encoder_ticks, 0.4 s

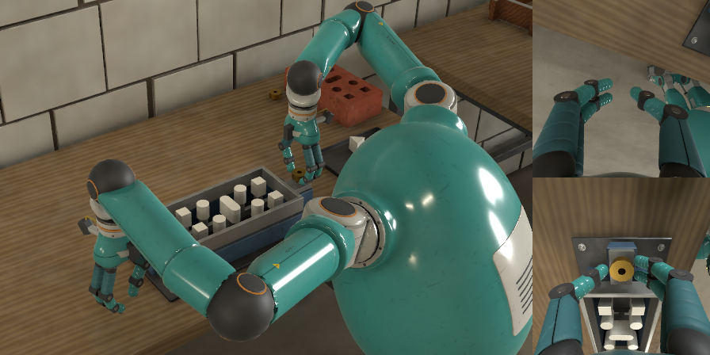R joints 111 67 -68 140 -76 88 119, 318 -126 945, 0 0 -100, -94 35 0, 35, tips 0 -27 145, 12 25 147, -12 26 147. L joints 118 121 -80 116 -69 99 -77, 347 459 1029, -1 0 -100, -15 -99 0, 24, tips 0 21 146, 12 -20 146, -12 -20 147. Torso joints 412. Base. Camera -391 1312 2059, 39 -72 -58, -87 -49 2
3311,2807,1279,3636,1183,3055,3402,35,0,-27,145,12,25,147,-12,26,147,3386,3421,1133,3364,1261,3172,1178,24,0,21,146,12,-20,146,-12,-20,147,412,0,0,2048

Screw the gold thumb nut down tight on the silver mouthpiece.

3283,2799,1312,3635,1180,3076,3078,35,0,-27,145,12,25,146,-12,26,147,3386,3421,1133,3364,1261,3172,1178,24,0,21,145,12,-21,146,-12,-21,146,412,0,0,2048
